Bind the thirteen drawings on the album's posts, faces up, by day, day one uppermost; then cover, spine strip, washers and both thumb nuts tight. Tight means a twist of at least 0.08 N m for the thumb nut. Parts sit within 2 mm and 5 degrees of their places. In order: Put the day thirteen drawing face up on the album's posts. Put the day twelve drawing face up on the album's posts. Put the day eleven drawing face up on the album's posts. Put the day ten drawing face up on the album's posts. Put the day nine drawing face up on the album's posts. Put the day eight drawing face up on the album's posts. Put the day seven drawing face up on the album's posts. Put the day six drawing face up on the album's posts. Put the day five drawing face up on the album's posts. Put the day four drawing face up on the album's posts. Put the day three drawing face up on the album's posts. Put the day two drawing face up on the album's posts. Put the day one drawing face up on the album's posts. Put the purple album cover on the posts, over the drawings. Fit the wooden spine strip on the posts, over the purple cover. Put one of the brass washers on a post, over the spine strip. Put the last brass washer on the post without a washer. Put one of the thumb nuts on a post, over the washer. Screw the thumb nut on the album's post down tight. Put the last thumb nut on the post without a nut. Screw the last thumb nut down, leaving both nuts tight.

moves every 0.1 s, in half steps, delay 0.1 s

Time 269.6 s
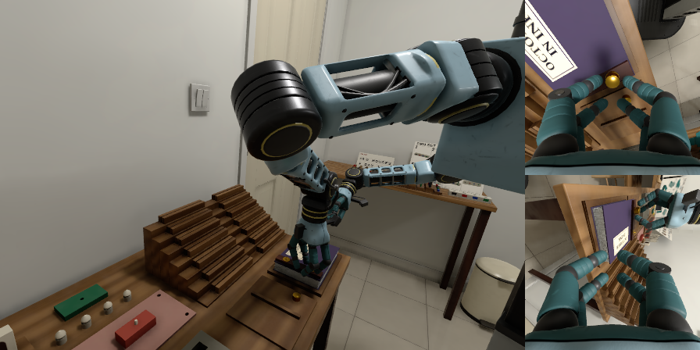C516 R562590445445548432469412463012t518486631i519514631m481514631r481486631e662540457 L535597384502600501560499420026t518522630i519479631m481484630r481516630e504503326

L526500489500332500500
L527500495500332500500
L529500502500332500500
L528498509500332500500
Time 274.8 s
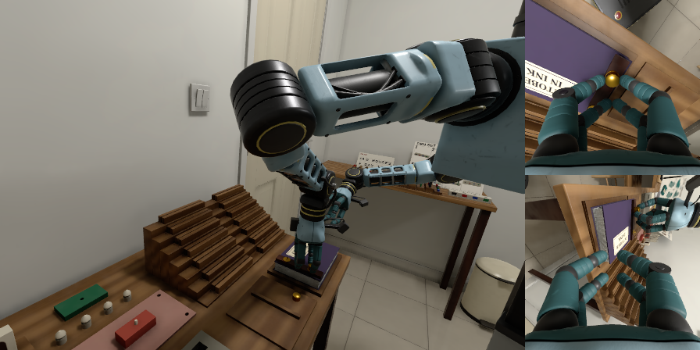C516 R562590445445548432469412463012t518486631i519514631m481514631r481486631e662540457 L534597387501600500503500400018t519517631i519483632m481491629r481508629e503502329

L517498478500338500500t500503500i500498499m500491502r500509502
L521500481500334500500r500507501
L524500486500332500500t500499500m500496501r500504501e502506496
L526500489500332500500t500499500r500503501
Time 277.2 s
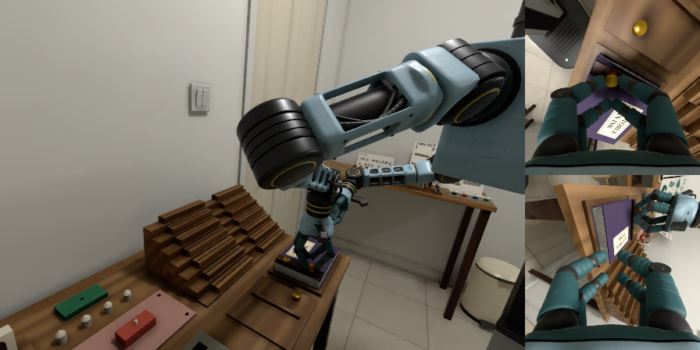C516 R562591445445548432469412463012t518486631i519514631m481514631r481486631e662540457 L539597392500600499401500511013t519513630i519484630m481494627r481504627e506513329

L523498484500662500500i500533481m500523486r500478486
L520498479500666500500m500522486
L515498475500668500500t500480490i500532482m500522487r500479487e494482501
L510498473500668500500m500521487
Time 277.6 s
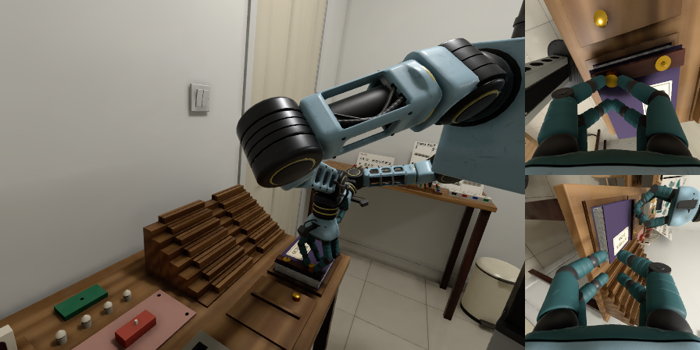C516 R562591445445548432469412463012t518486631i519514631m481514631r481486631e662540457 L543597390499600500441499581012t519513630i519485630m481494627r481504627e506512330

L504498472500668500500
L497498472501668502500t500481490i500531483r500480487
L491500473501668502500
L486500476501668502500t500481491i500530484m500520488r500480488
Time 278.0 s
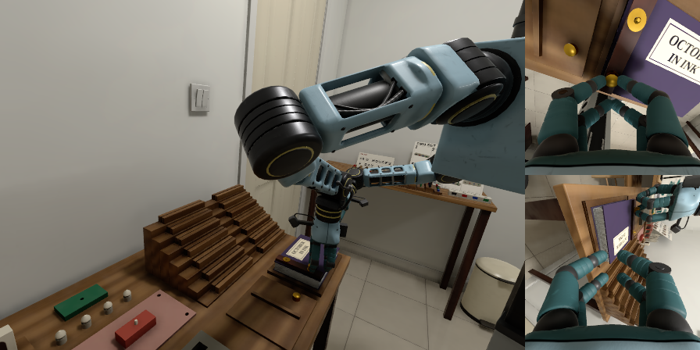C516 R562591445445548432469412463012t518486631i519514631m481514631r481486631e662540457 L543597386500600501526499597012t519513630i519485630m481494627r481504627e505509328

L482498481498668501500
L479498484498668501500
L476498491500666500500e495476496
L475500496500668500500
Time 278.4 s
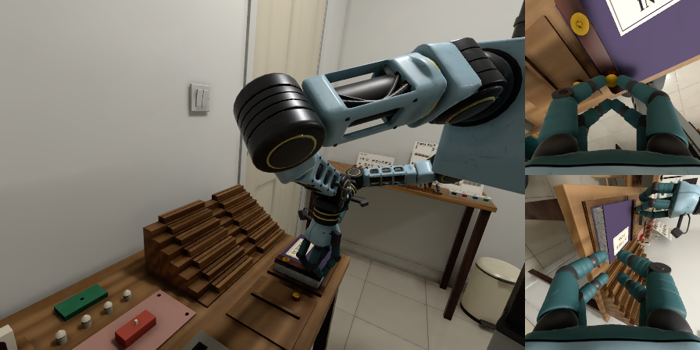C516 R562590445445548432469412463012t518486631i519514631m481514631r481486631e662540457 L541597383500600501592499540012t519513630i519485630m481494627r481504627e505506326

L476500503500668500500
L477500509500668500500
L480500514500668500500
L484500521501668502500t499482491m500519488r500481488
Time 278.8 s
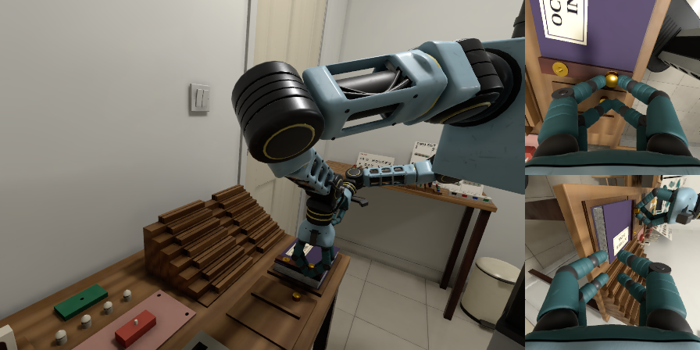C516 R562590445445548432469412463012t518486631i519514631m481514631r481486631e662540457 L537597383501600501588499453012t519513630i519485630m481494627r481504627e504503326

L491500524501668502500
L496502525501668502500e492498533
L500502523500640500500m500520488
L503500517500594500500
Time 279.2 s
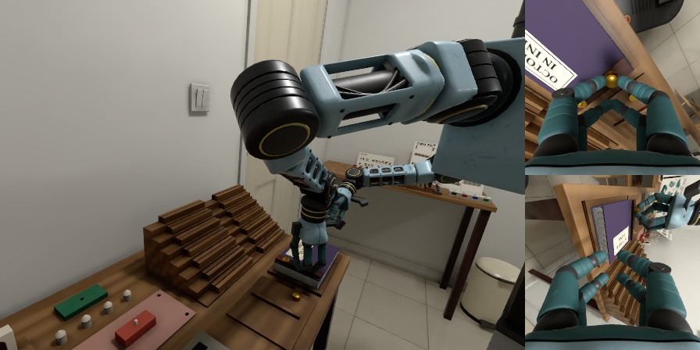C516 R562590445445548432469412463012t518486631i519514631m481514631r481486631e662540457 L534597386501600500519500402012t518513630i519485630m481494627r481504627e503503328

hold
L504500502
hold
hold
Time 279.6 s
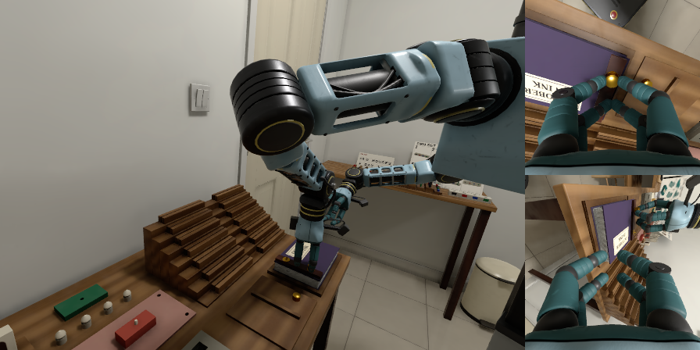C516 R562591445445548432469412463012t518486631i519514631m481514631r481486631e662540457 L534597388501600499479500402012t518513630i519485630m481494627r481504627e502502331

hold
L503500498500484504500t500490496i500516493m500511494r500489494
L503498494500466507500t500499500i500499500m500501500r500501500
L505498488501430509500t500502500i500498500m500498500r500502500
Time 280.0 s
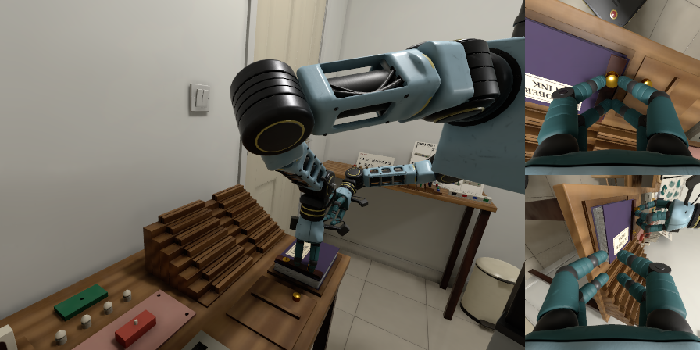C516 R562591445445548432469412463012t518486631i519514631m481514631r481486631e662540457 L534597388501600500481500402013t518514630i519485630m481494628r481504627e502502331

L505498481499396510500t500504500i500496500m500496500r500504500
L508498479499372510500t500504500i500496500m500496500r500504500
L509496481497368511500t500503500r500503500
L510496485498400508500i500499500m500494501r500507501
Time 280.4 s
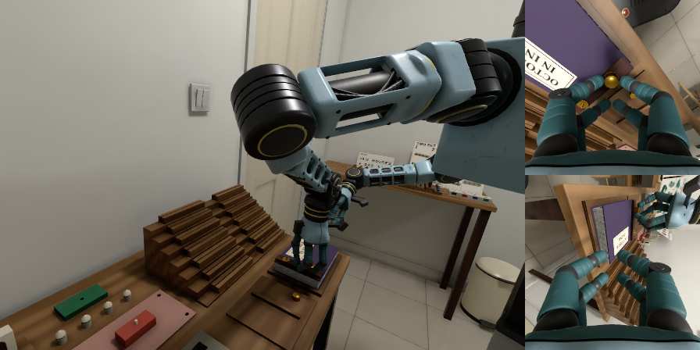C516 R562591445445548432469412463012t518486631i519514631m481514631r481486631e662540457 L535597385496600498533499406021t518518630i519481631m481490628r481509628e503503330

L507498491499440505500t500502500m500493502r500509502
Lt500502501i500500501m500492503r500509503
Lm500494502r500507502
Lm500496502r500505502
